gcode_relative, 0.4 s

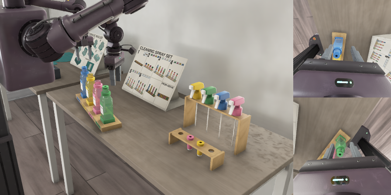R 401 -96 242, 0 0 -100, -83 -55 0, 50. L 476 349 237, 0 0 -100, 98 -19 0, 58. Base. Camera -241 -1119 679, 57 72 -40, 78 -63 0

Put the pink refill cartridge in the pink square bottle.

T1 G91 G1 X32.0 Y-85.2 Z-26.9
T2 G91 G1 X0.2 Y-0.5 Z0.0
